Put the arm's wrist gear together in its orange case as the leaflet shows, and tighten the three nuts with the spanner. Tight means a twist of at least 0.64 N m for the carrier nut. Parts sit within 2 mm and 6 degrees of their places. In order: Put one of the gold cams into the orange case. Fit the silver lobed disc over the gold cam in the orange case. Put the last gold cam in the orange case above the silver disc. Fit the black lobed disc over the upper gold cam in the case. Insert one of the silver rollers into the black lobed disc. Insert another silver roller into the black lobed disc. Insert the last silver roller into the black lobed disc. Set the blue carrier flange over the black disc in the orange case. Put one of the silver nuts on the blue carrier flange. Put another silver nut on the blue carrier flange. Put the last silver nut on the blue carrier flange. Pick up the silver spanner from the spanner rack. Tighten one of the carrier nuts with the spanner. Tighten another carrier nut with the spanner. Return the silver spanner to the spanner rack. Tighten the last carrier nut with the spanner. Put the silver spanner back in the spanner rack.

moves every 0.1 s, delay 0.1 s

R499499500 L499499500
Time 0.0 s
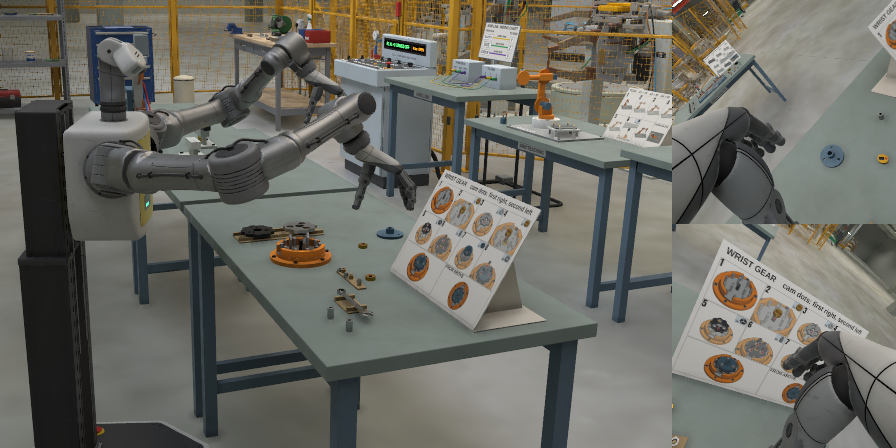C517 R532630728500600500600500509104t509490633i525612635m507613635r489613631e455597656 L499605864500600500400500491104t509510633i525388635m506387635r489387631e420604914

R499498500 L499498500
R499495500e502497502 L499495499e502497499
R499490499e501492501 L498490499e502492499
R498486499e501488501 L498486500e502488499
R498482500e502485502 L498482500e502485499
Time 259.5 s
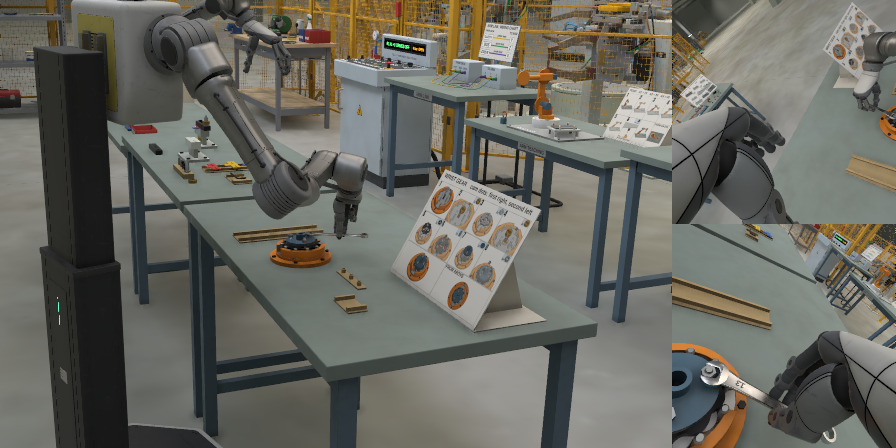C517 R508672804491600503521499598008t516538634i526562636m507563635r489547560e469620699 L450573895500600500402500522104t509510633i525388635m506387635r489387631e349559921

R492500476500532499500t498520493
R489500476499532499500t498520493
R487500478499531499500t498520493
R485500481499530499500t498520493
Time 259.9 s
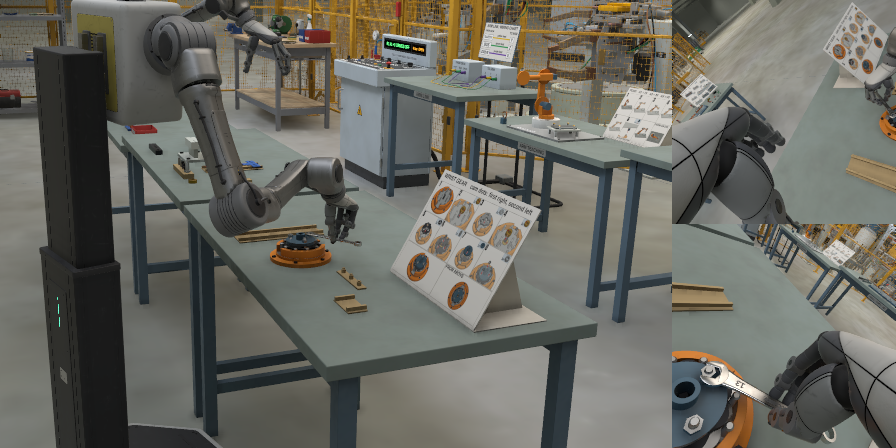C517 R504672794493600507564499577008t516538634i526562636m507563635r489547560e445630697 L450573895500600500402500522104t509510633i525388635m506387635r489387631e349559921

R485500485499527499500t498520493
R487500488499522499500t498520493
R491500491499515500500t498520493
R498501494t498520493
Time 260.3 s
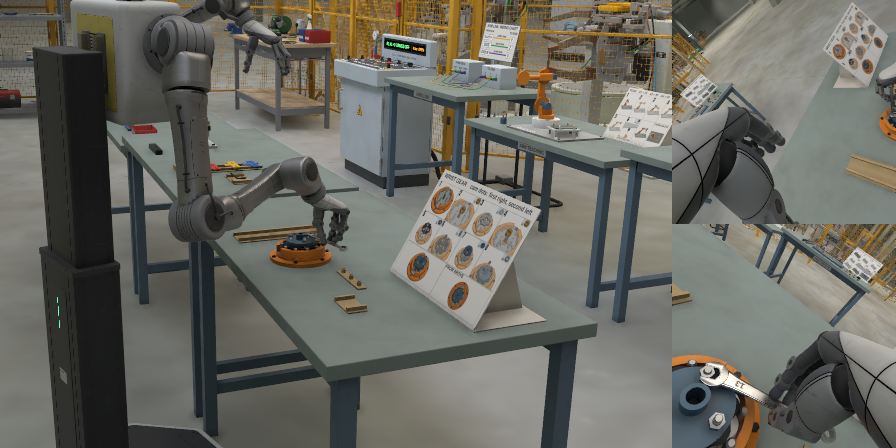C517 R500672789496600509585499552008t516538634i526562636m507563635r489547560e426635703 L450573895500600500402500522104t509510633i525388635m506387635r489387631e349559921

R505501494499500500500t498520493
R509499493t498520493
R512497494500496500500t498520493
R515494502500487500500t498520493
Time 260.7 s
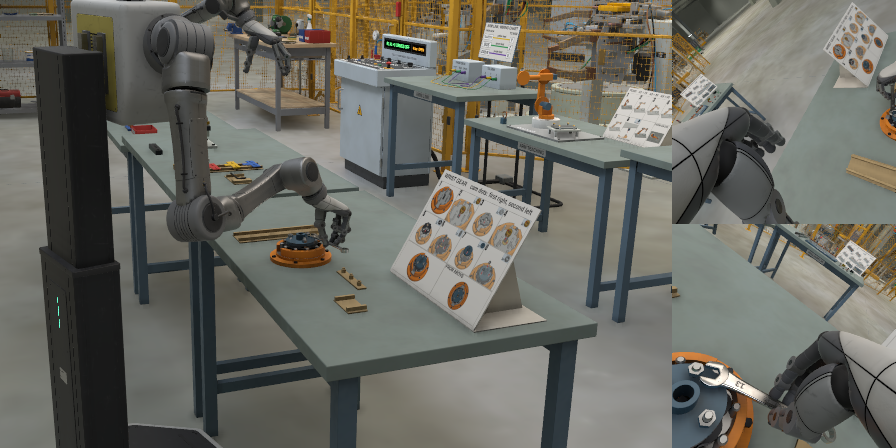C517 R503672786496600508584499554008t516538634i526562636m507563635r489547560e429634701 L451573895500600500402500522104t509510633i525388635m506387635r489387631e349559921

R519492513500476500500t498520493
R521494524500466500500t498520493
R519497532500460500500t498520493
R514498536501458501500t498520493
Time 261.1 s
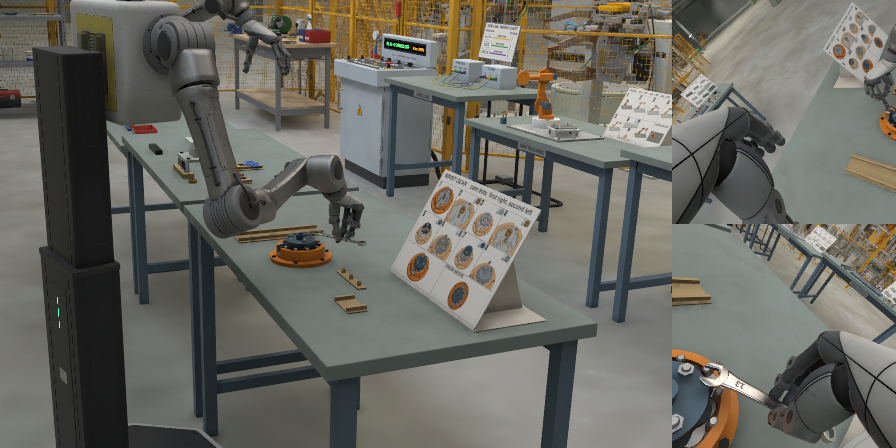C517 R511671796494600504552500586008t516538634i526562636m507563635r489547560e457625697 L451573895500600501402500522104t509510633i525388635m506387635r489387631e349559921

R508497539501457501500t498520493e573466521
R502497540501457501500t498520493e563469534
R494497540501457501500t498520493e553472543
R488497538501458501500t498520493e543476551
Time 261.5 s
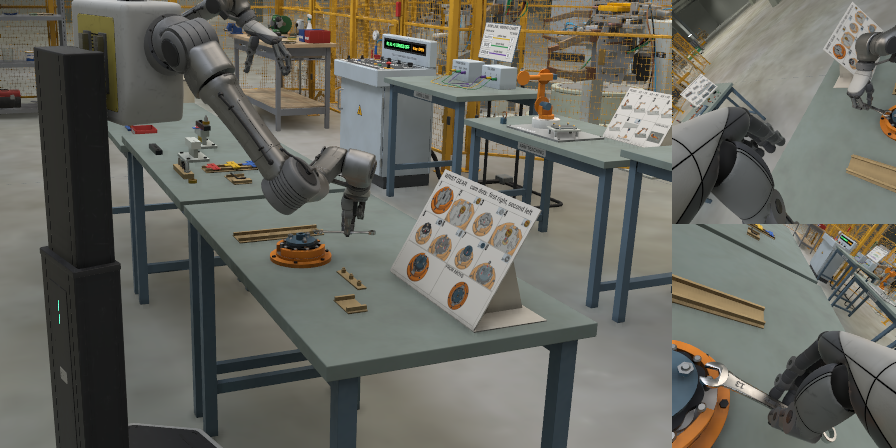C517 R513671813492600499490500600008t516538634i526562636m507563635r489547560e484612710 L451573895500600501402500522104t509510633i525388635m506387635r489387631e349559921

R483497536501458501500t498520493e532481557
R476497534501457501500t498520493
R470497530500457501500t498520493
R466497525500457500500t498520493
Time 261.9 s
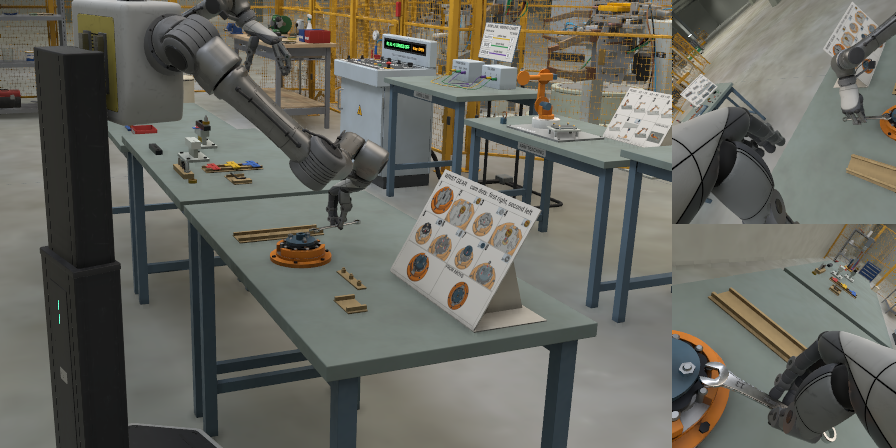C517 R504671827493600495434499575008t516538634i526562636m507563635r489547560e494605733 L451573895500600501402500522104t509510633i525388635m506387635r489387631e349559921

R463498520500457500500t498520493
R460498514500457501500t498520493
R458498507499457501500t498520493
R458498500499457500500t498520493e496490541
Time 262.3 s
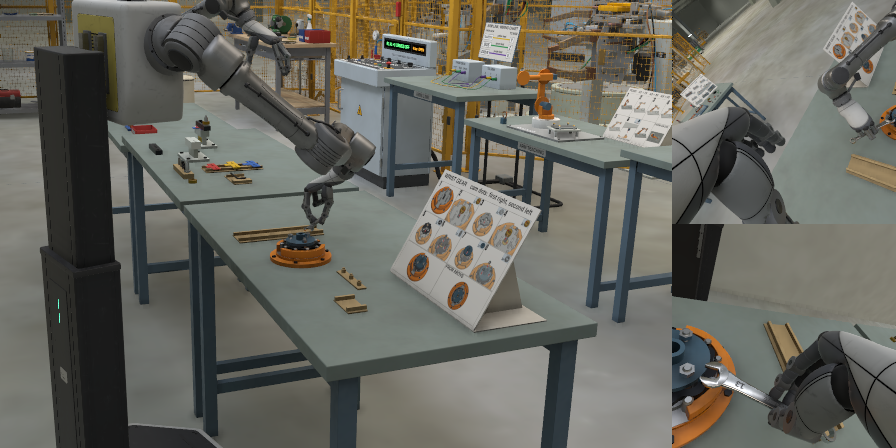C517 R488670833497600492402499521008t516538634i526562636m507563635r489547560e494602753 L450573895500600501402500522104t509510633i525388635m506387635r489387631e349558921

R459499494499458500500t498520493e496491534
R462501489499460500500t498520493e494495527
R468502485499464501500t498520493
R478503483499471501500t498520493
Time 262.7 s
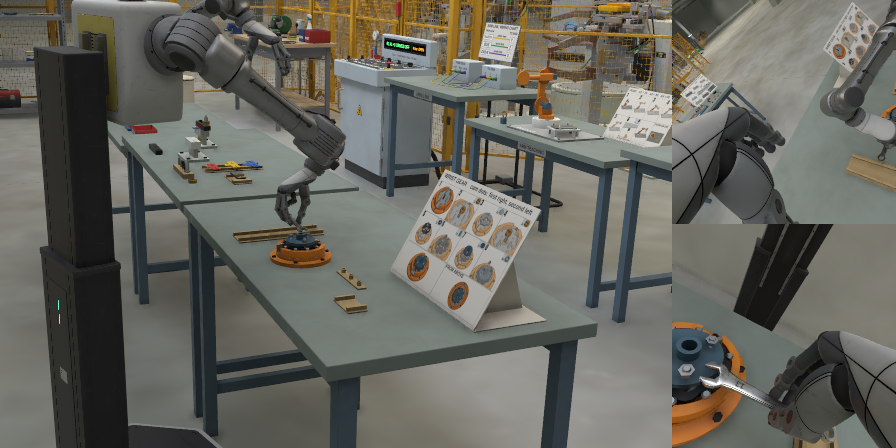C517 R473671829503600492407500463008t516538634i526562636m507563635r489547560e493600763 L450573895500600500402500522104t509510633i525388635m506387635r489387631e349559921

R486503484500478500500t498520493
R494502490500489500500t498520493
R498500496499497500500t498520493
Rt498520493
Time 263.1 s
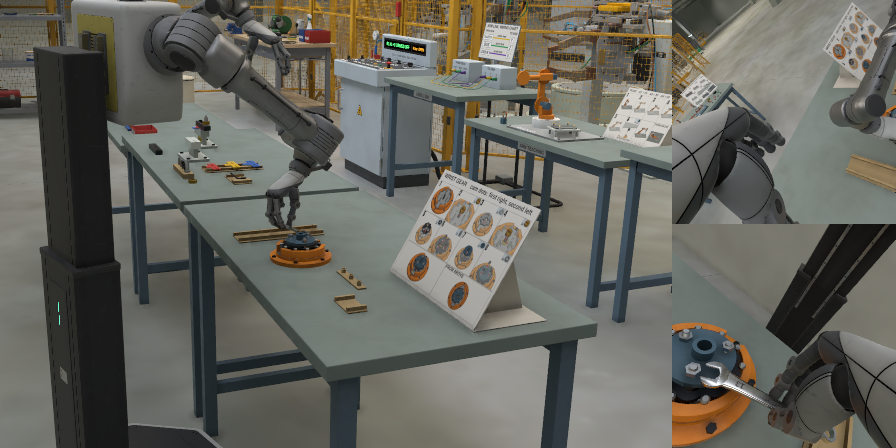C517 R469672826504600492416499446008t516538634i526562636m507563635r489547560e492600764 L450573895500600500402500522104t509510633i525388635m506387635r489387631e349559921

Rt498520493
Rt498520493
Rt498520493
R501499498t498520493
R503499497500501500500t498520493
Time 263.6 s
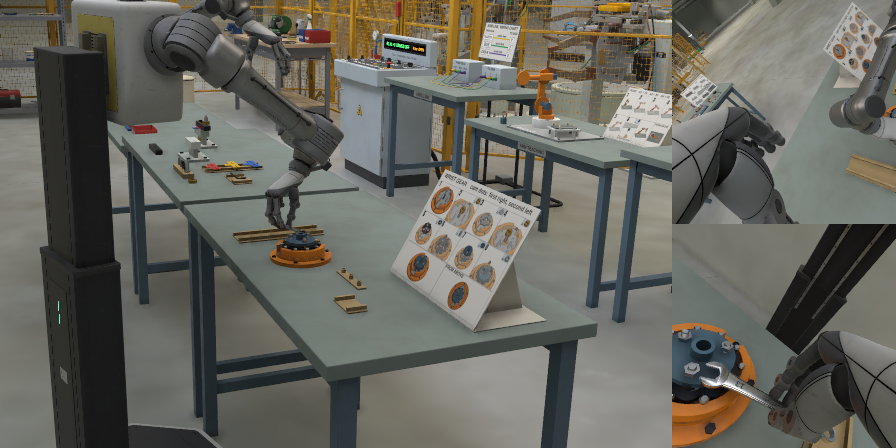C517 R469672826504600492416499446008t516538634i526562636m507563635r489547560e492600764 L450573895500600500402500522104t509510633i525388635m506387635r489387631e349559921

R505499496t498520493
R506500494t498520493
R506499494t498520493
R505499494t498520493
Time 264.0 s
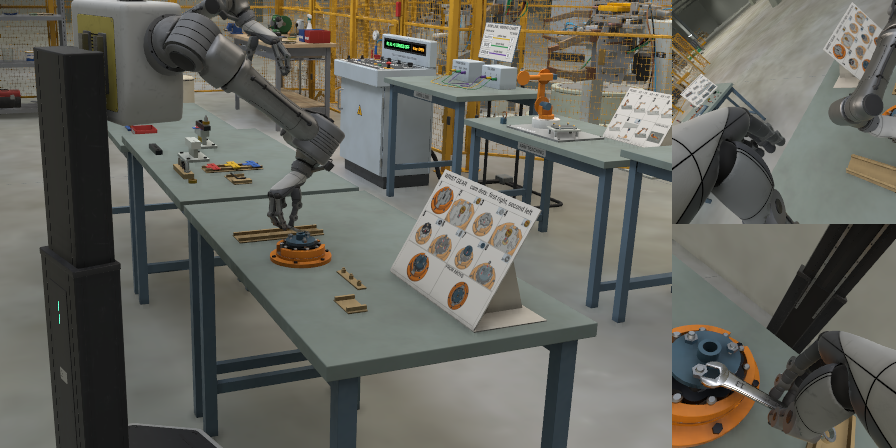C517 R471672824504600491415499447008t516538634i526562636m507563635r489547560e493600762 L450573895500600500402500522104t509510633i525388635m506387635r489387631e349559921

R506499498500505500500t498520493
R509499503500512500500t498520493
R513499506500519500500t498520493
R516499507500524500500t498520493
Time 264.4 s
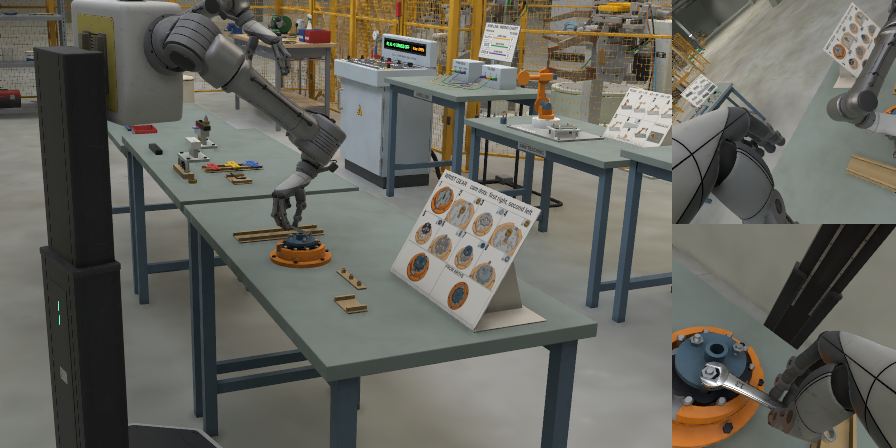C517 R475672825503600491410499457008t516538634i526562636m507563635r489547560e494600760 L450573895500600500402500522104t509510633i525388635m506387635r489387631e349559921

R521499506501529500500t498520493
R524499504501532500500t498520493
R525499501501533500500t498520493
R525499499501533500500t498520493
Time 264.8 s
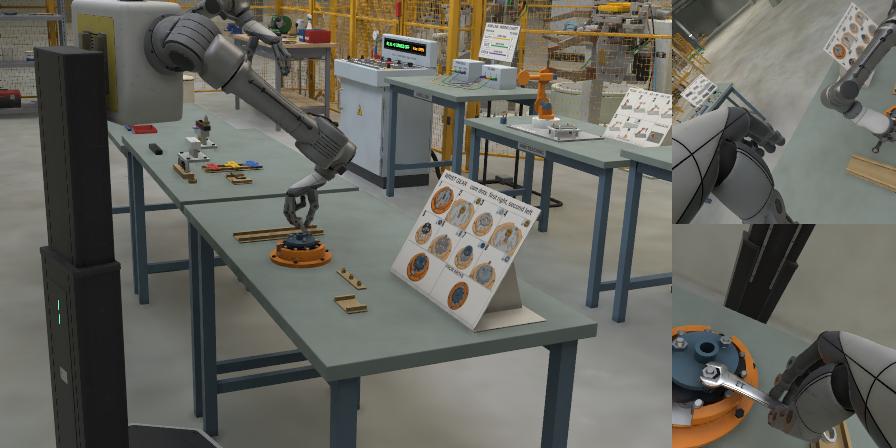C517 R484672828499600490400499500008t516538634i526562636m507563635r489547560e495601753 L450573895500600500402500522104t509510633i525388635m506387635r489387631e349559921

R525499496501533499500t498520493
R524500492500533499500t498520493
R523499490501533500500t498520493
R523499487501534500500t498520493e499504462
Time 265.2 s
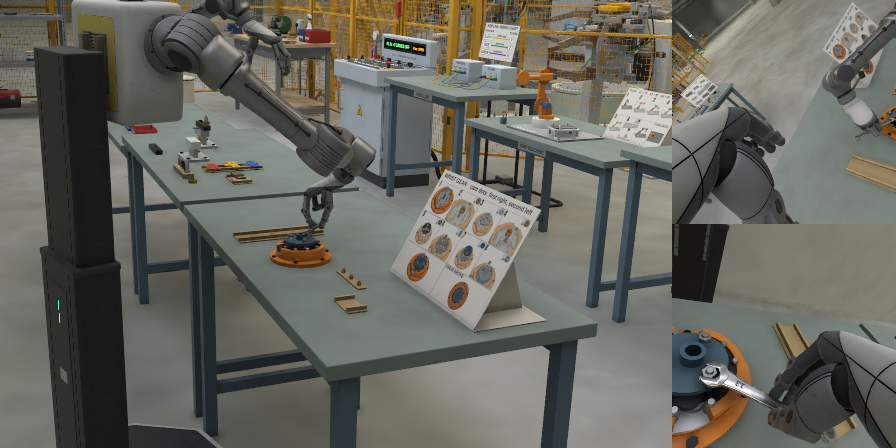C517 R495673826495600492412499548008t516538634i526562636m507563635r489547560e496603738 L450573895500600500402500522104t509510633i525388635m506387635r489387631e348559921

R521499483501534500500t498520493
R518499481501533499500t498520493
R516499479501533499500t498520493i497488495
R513500478500533500500t498520493
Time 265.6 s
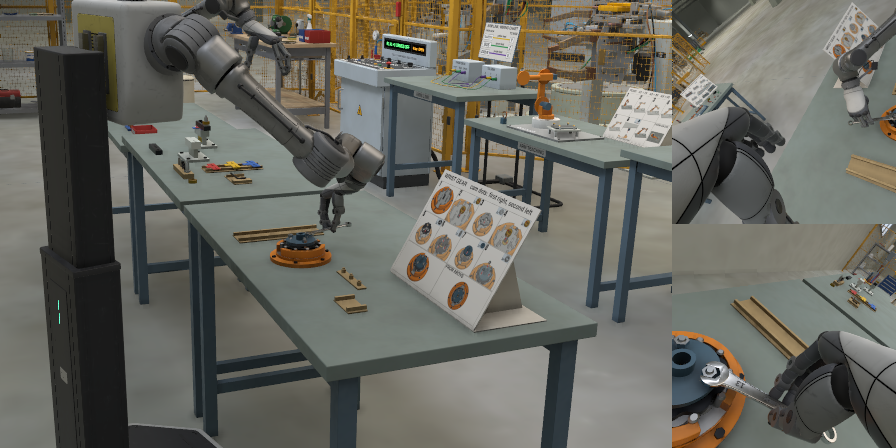C517 R503672820492600496446499584008t516538634i526562636m507563635r489547560e493606720 L451573895500600500402500522104t509510633i525388635m506387635r489387631e348559921

R510501476500533500500t498520493
R507500475501533499500t498520493
R504499474501533499500t498520493
R501499473500533499500t498520493e459523470
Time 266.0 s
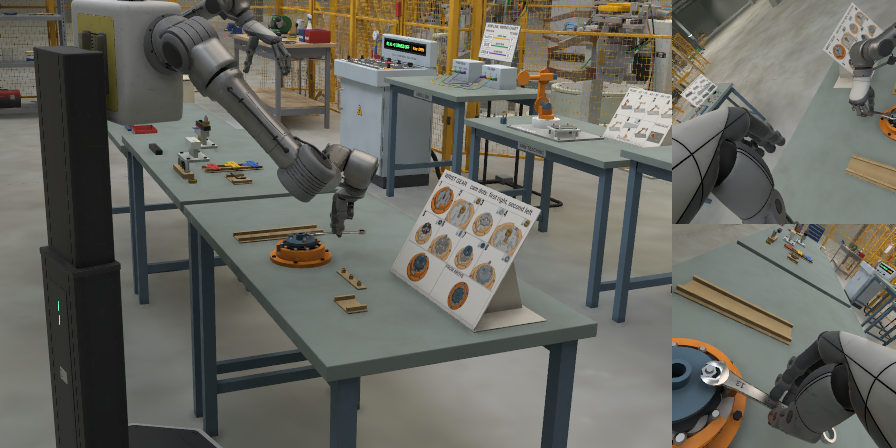C517 R508672810490600500493499600008t516538634i525561635m507563635r489547560e482611702 L451573895500600500402500522104t509510633i525388635m506387635r489387631e349559921

R498500474500533499500t498520493e451528478
R494501475500533499500t498520493
R491501475500533499500t498520493
R488501476500534500500t498520493
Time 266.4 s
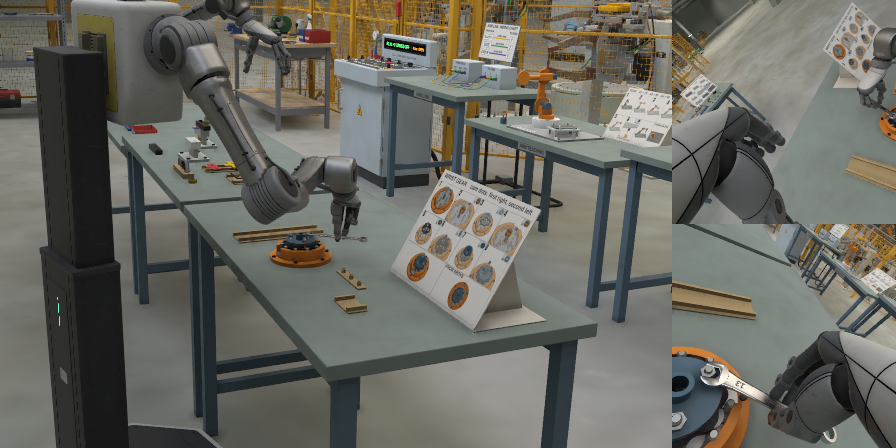C517 R507673799492600505542499591008t516538634i525561635m507563635r489547560e459623694 L450573895500600500402500522104t509510633i525388635m506387635r489387631e349559921

R486500479499532500500t498520493
R485500481499530499500t498520493i498489496
R486500485499525499500t498520493
R487500489499520499500t498520493
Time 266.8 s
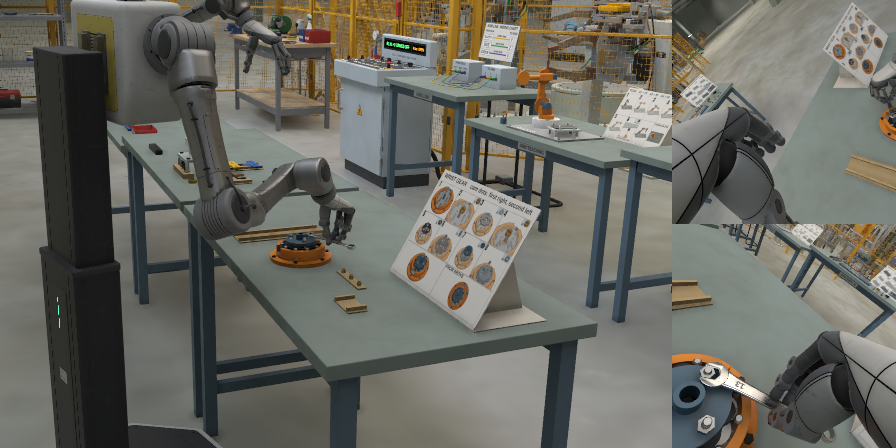C517 R502673790494599509578499563008t516538634i526562635m507563635r489547560e434632698 L450573895500600500402500522104t509510633i525388635m506387635r489387631e349559921

R494500492499512499500t498520493
R502500495499503500500t498520493
R508499495499498500500t498520493
R510498492t498520493
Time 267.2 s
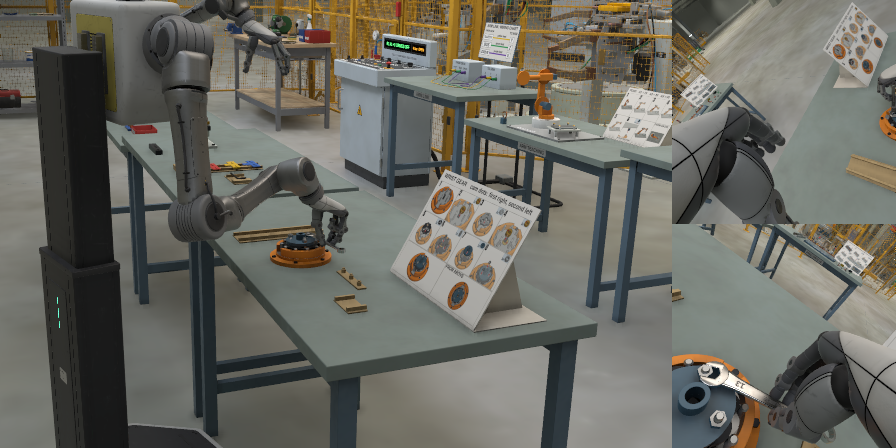C517 R501673788496600508586499552008t516538634i526562635m507563635r489547560e430633699 L450573895500600500402500522104t509510633i525388635m506387635r489387631e349559921

R513496497500492500500t498520493
R517492507500482500500t498520493
R520492519500471500500t498520493
R520496530500462501500t498520493
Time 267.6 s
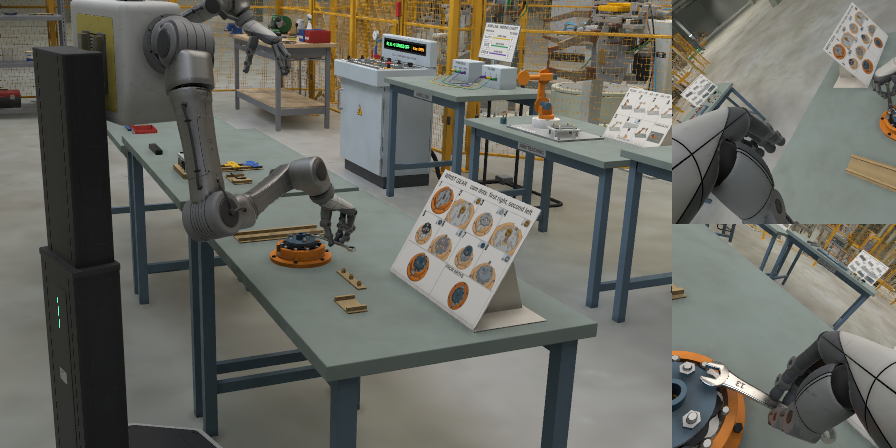C517 R507671789495600507574499567008t516538634i526562635m507563635r489547560e447628695 L450573895500600501402500522104t509510633i525388635m506387635r489387631e349559921

R517499535500458501500t498520493
R512498537501458501500t498520493
R505497538501458501500t498520493
R498497540501457501500t498520493e557469541
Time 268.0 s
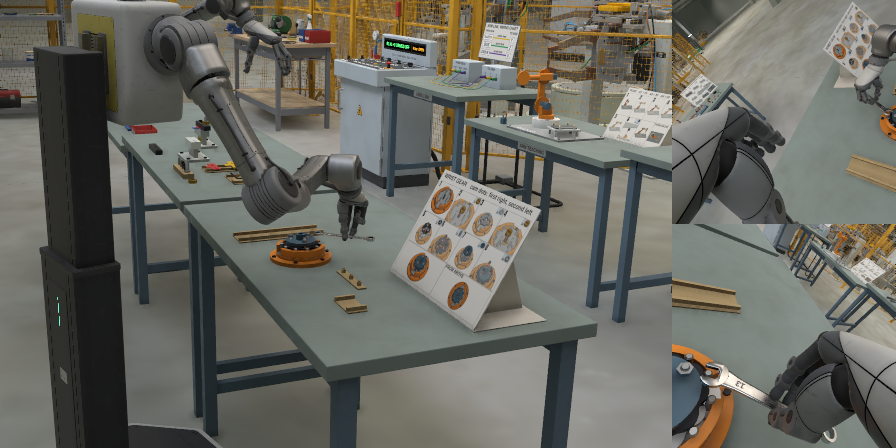C517 R514671804492600502522500597008t516538634i526562635m507563635r489547560e480613701 L451573895500600501402500522104t509510633i525388635m506387635r489387631e349559921

R491497540501457501500t498520493e544476551
R484497538501457501500t498520493
R478497535501457501500t498520493
R474497532501458501500t498520493
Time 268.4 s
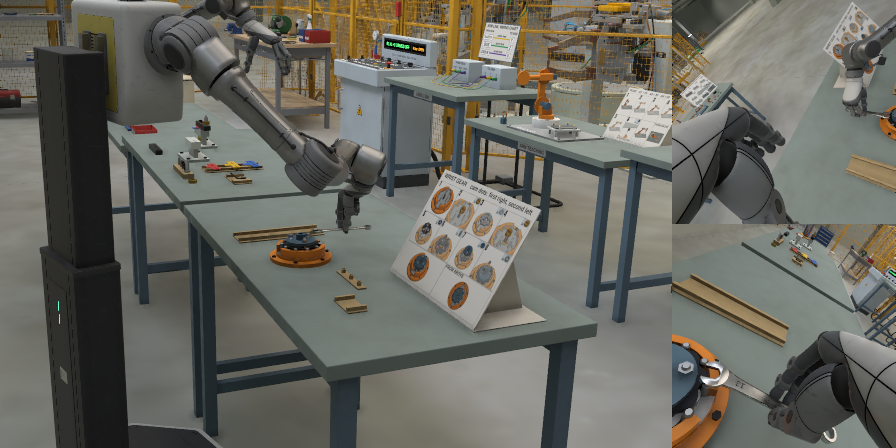C517 R509671820492600497460500592008t516538634i526562635m507563635r489547560e495604724 L451573895500600501402500522104t509510633i525388635m506387635r489387631e349559921

R468497528500457500500t498520493
R464497522500457500500t498520493
R461497516500457501500t498520493
R459499510499457501500t498520493
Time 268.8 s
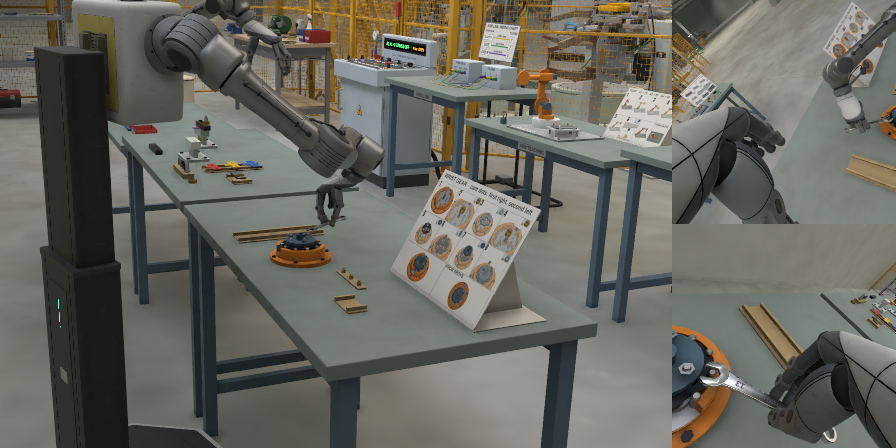C517 R496671831495600493414499550008t516538634i526562635m507563635r489547560e497600747 L451573895500600501402500522104t509510633i525388635m506387635r489387631e349559921

R458499504499457500500t498520493
R458499497499457500500t498520493
R460499491499459500500t498520493
R464501487499462500500t498520493
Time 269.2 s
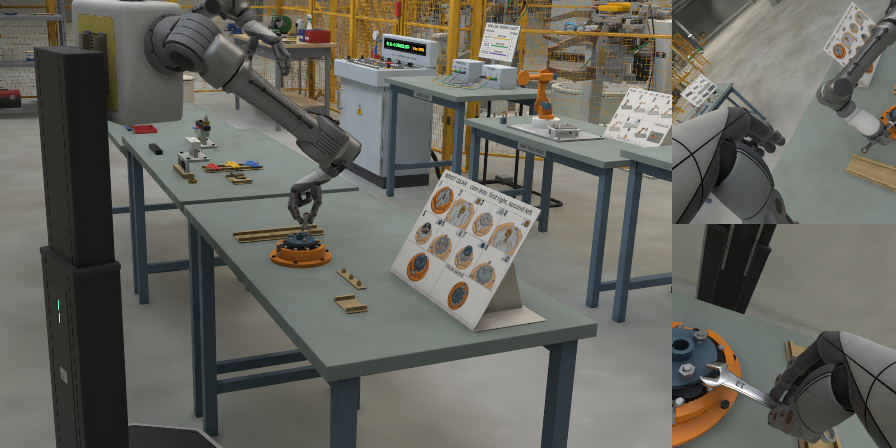C517 R479671833501600491401500490008t516538634i526562635m507563635r489547560e494599761 L450573895500600500402500522104t509510633i525388635m506387635r489387631e349559921

R472502483499467501500t498520493
R482504482499474501500t498520493
R491504487499484500500t498520493
R496501494500493500500t498520493
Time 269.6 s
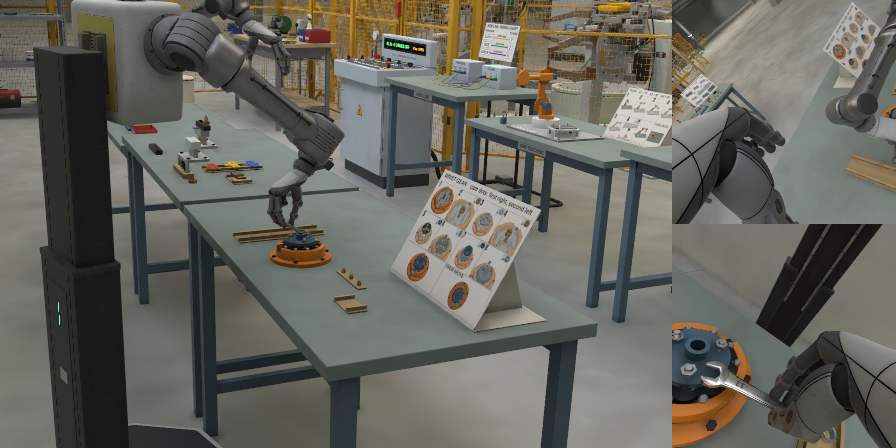C517 R470672826504600492414499448008t516538634i526562635m507563635r489547560e492600764 L450573895500600500402500522104t509510633i525388635m506387635r489387631e349559921

Rt498520493
R499499498t498520493
R499499498t498520493
R501499497t497520493
R503499496499499500500t497520493
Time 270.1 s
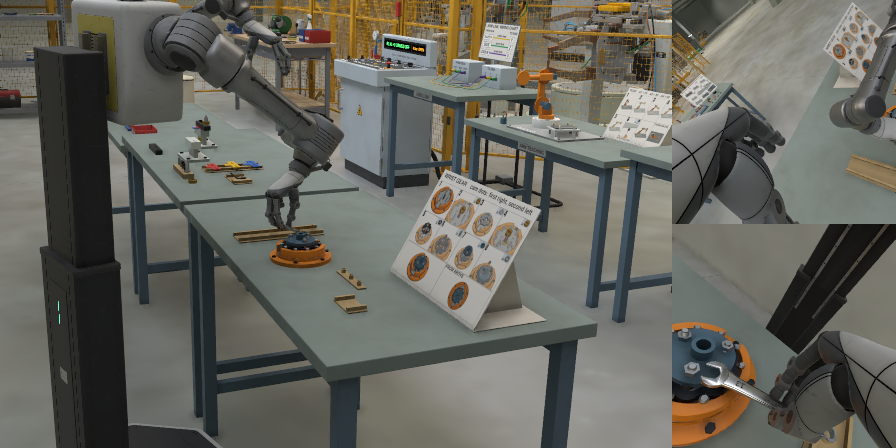C517 R469672826504600492416499446008t516538634i526562635m507563635r489547560e492600764 L450573895500600500402500522104t509510633i525388635m506387635r489387631e349559921

R504499495t497520493
R505499494t497520493
R506499494t497520493
R505499494t497520493
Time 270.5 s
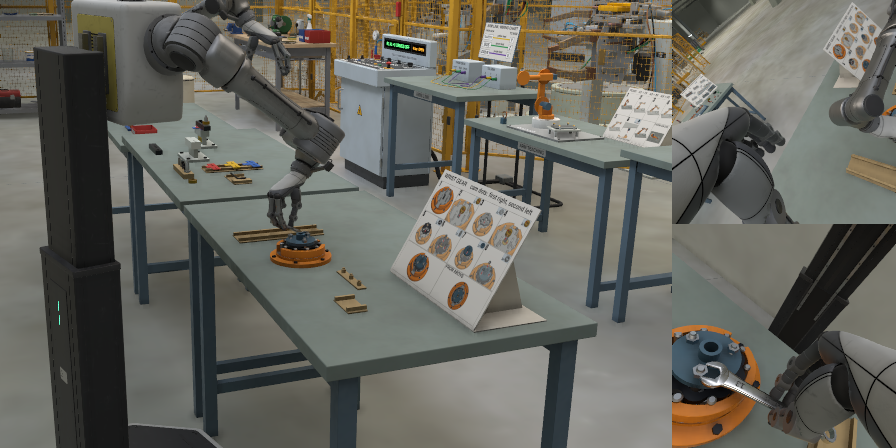C517 R471672824504600491416499445008t516538634i526562635m507563635r489547560e493599763 L450573895500600500402500522104t509510633i525388635m506387635r489387631e349559921

R506498498501505500500t497520493
R509498503501512500500t497520493
R513499506500519500500t497520493
R516500507500524500500t497520493
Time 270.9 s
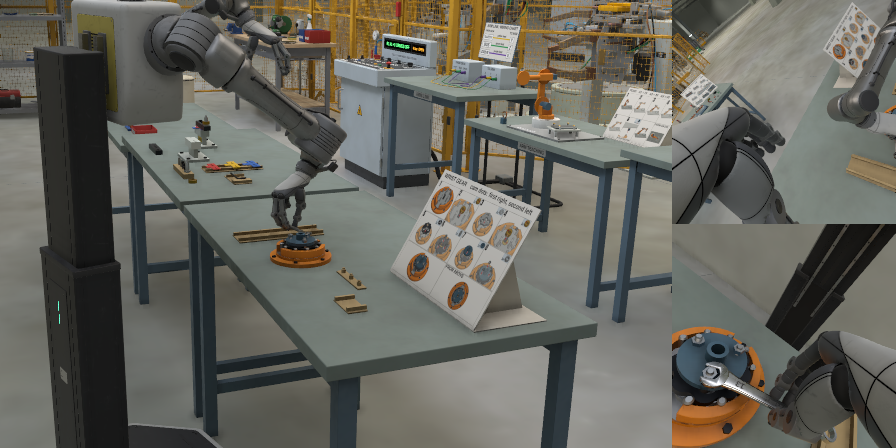C517 R475672825503600491410499456008t516538634i526562635m507563635r489547560e494599760 L450573895500600500402500522104t509510633i525388635m506387635r489387631e349559921

R520500507500528500500t497520493
R524499505501532500500t497520493e506499485
R525499502501533500500t497520493
R525499499501533500500t497520493
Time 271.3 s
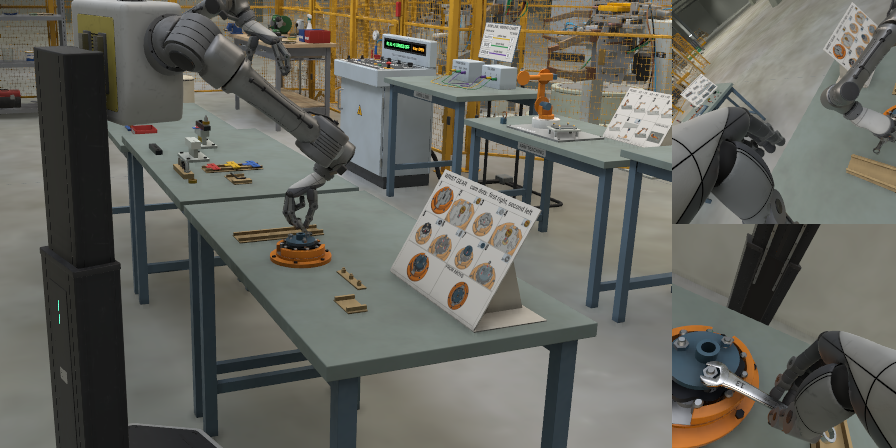C517 R484672828499600490400499498008t516538634i526562635m507563635r489547560e496599753 L450573895500600500402500522104t509510633i525388635m506387635r489387631e349558921

R525499495501534499500t497520493
R525498492501534499500t497520493
R523499489501533500500t497520493
R522500487501533500500t497520493
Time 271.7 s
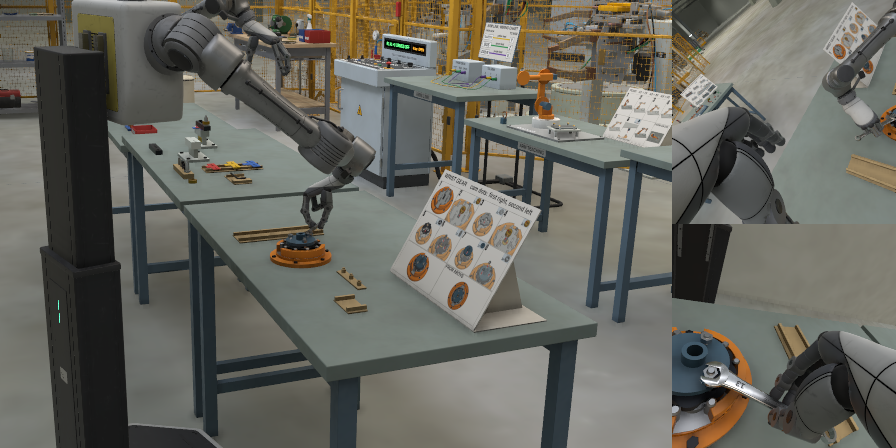C517 R494672826495600492411499546008t516538634i526562635m507563635r489547560e497602739 L450573895500600500402500522104t509510633i525388635m506387635r489387631e348559921

R520500484500533500500t497520493
R518499482500533499500t497520493
R516499479501534499500t497520493
R514499477501534499500t497520493
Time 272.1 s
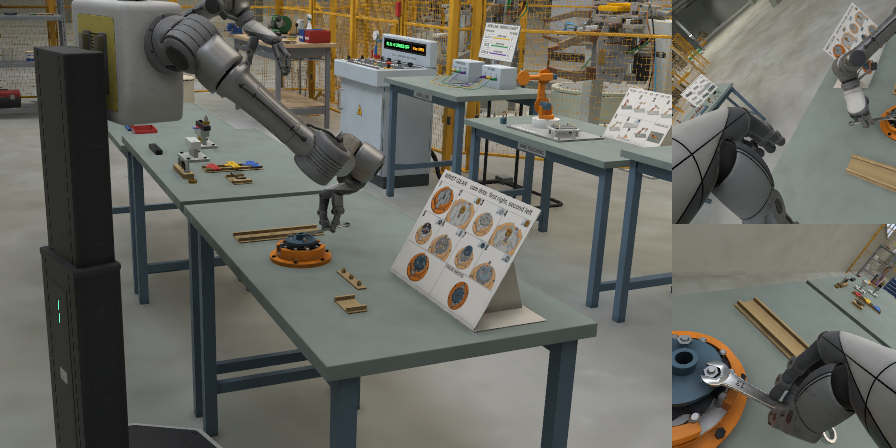C517 R503672820492600495444500583008t516538634i526562636m507563635r489547560e494605720 L451573895500600500402500522104t509510633i525388635m506387635r489387631e348559921

R511500476501533500500t497520493
R508500475501533500500t497520493
R504500474500533499500t497520493
R501500474500533499500t497520493
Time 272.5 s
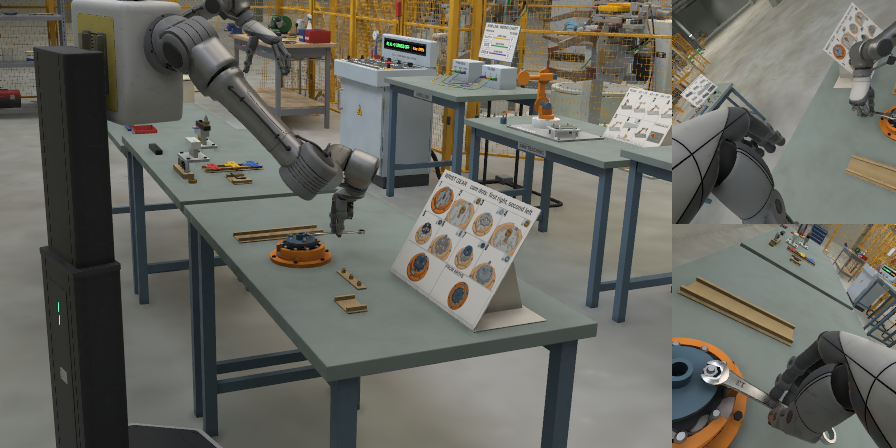C517 R508673810490600500491499600008t516538634i526562636m507563635r489547560e483610703 L450573895500600500402500522104t509510633i525388635m506387635r489387631e349559921

R497500474500533499500t497520493
R494500475500533499500t497520493
R491500475500533499500t497520493e440532490
R489500476500533499500t497520493
